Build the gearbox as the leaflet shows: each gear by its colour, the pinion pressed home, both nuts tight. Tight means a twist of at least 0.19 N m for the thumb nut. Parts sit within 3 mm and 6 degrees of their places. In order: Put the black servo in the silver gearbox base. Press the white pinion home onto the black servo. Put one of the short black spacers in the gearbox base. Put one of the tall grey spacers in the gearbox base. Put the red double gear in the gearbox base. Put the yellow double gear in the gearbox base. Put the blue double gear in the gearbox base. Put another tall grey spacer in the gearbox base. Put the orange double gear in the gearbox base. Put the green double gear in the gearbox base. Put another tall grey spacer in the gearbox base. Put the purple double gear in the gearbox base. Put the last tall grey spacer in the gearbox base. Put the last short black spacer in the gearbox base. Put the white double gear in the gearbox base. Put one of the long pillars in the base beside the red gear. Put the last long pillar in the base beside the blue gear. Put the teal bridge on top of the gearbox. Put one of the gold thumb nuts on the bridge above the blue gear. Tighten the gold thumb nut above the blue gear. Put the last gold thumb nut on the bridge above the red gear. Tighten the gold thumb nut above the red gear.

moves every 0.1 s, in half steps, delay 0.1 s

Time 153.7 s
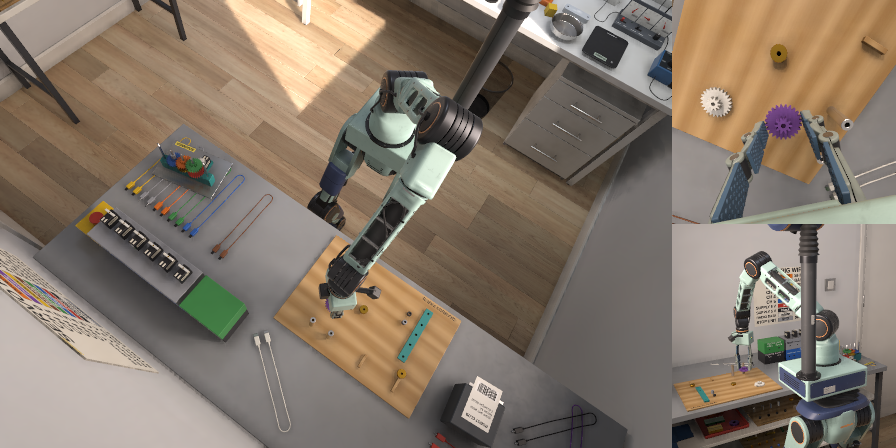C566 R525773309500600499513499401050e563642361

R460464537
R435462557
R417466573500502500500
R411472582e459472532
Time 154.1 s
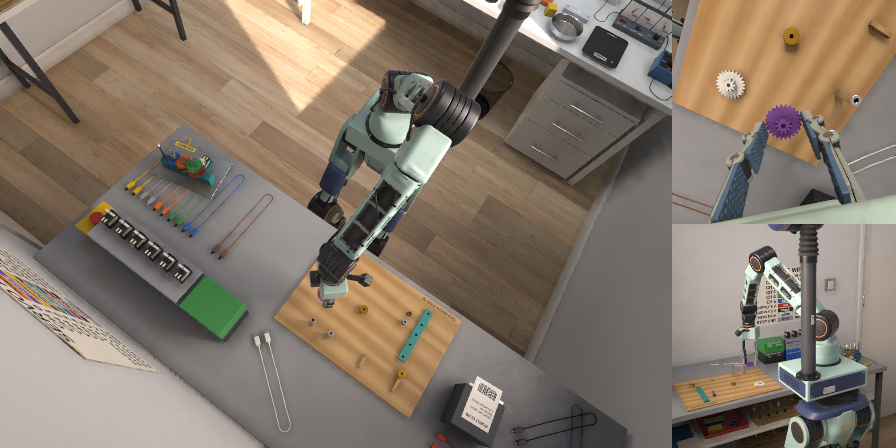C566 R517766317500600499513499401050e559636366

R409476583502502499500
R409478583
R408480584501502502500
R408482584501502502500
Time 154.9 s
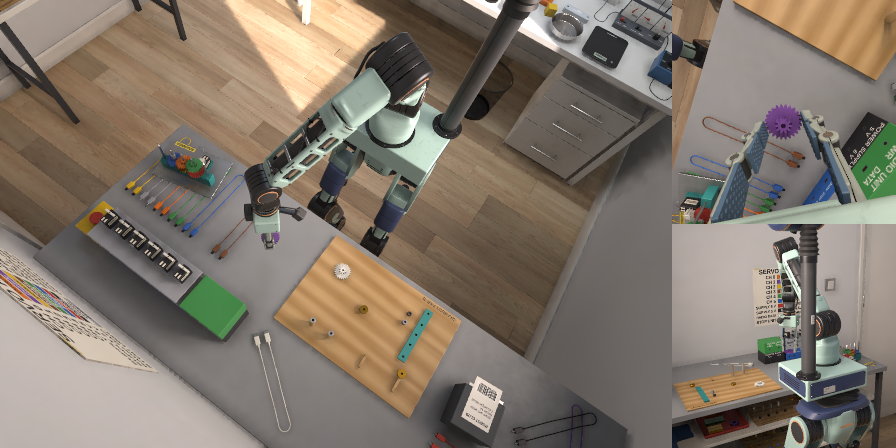C566 R476756354500600499511499401050e536628381

R407488582e450512516
R407488582501502502500
R407488582
R405490586500502500500
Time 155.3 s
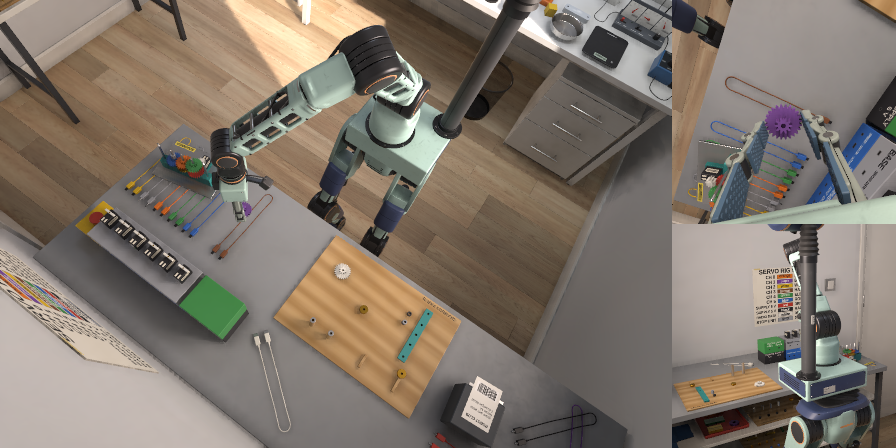C566 R456754372500600499510499400050e524630385

R406492585500504500500
R408492584
R408492584
R411494582
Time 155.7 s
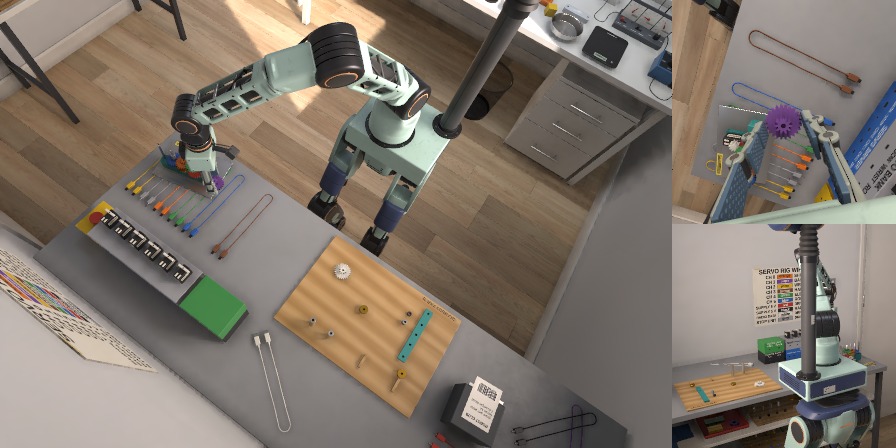C566 R435752391501600499508499400050e510636392

R414498579501502502500
R424502570e447544529
R439506556e456540524
R454510543
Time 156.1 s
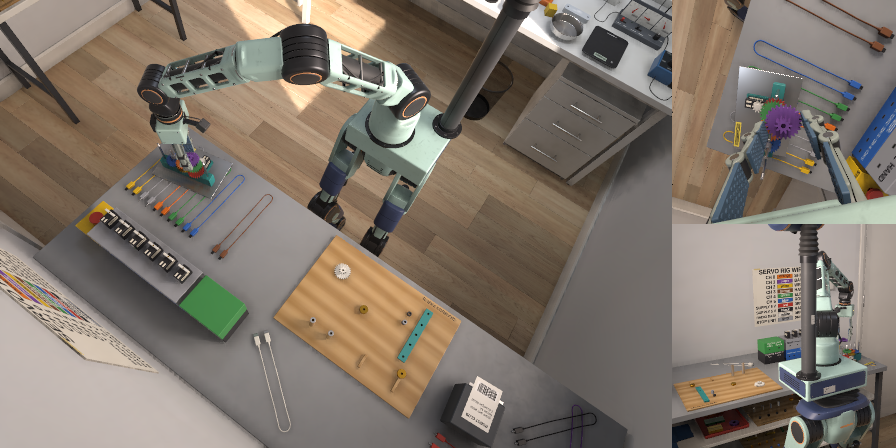C566 R416751408501600499507499400050e496646400

R470512527500502503500
R485512513
R495508504
R498502501
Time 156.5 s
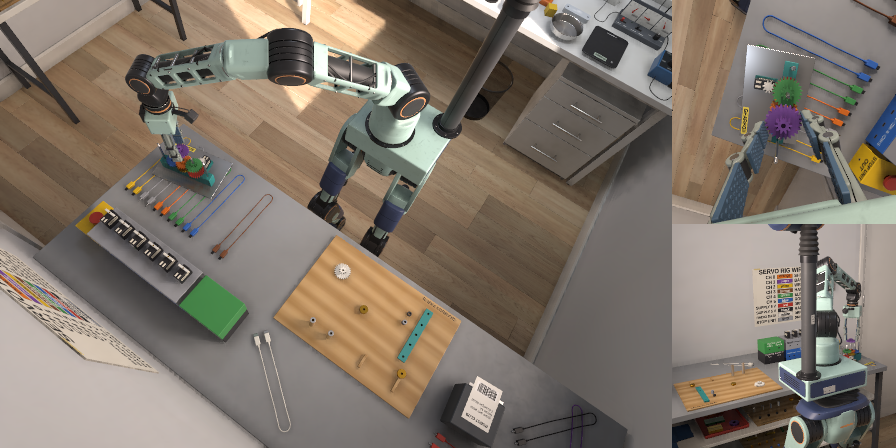C566 R409753415500600499506499400050e490651404

hold
hold
R500506500
R500514500
R500516500
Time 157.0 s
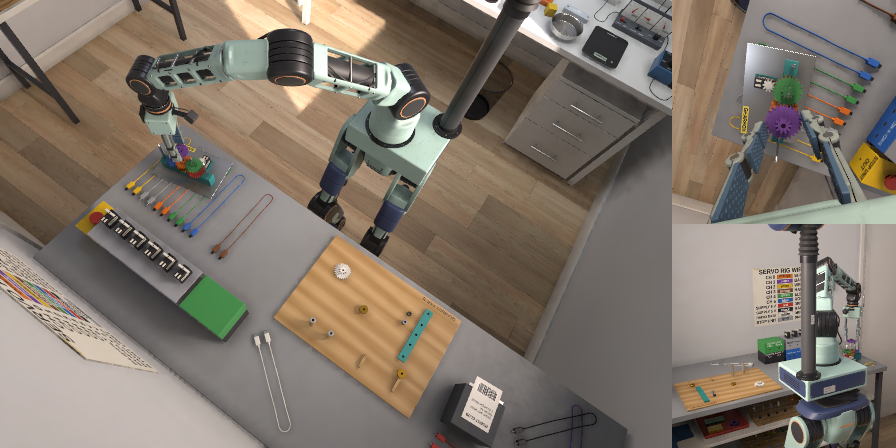C566 R409754415500600499506499400050e490652404

R502512499
R502510499
R500508500
R500506500
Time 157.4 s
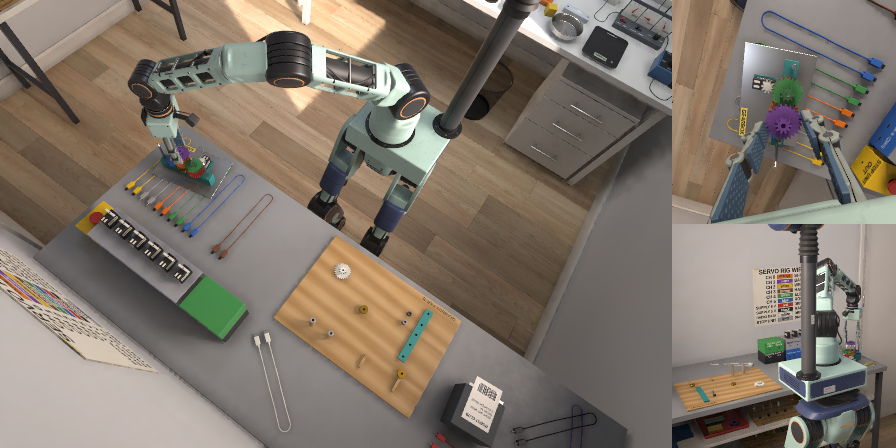C566 R409757415500600499506499400050e489653404

hold
hold
R500510500
R500520500
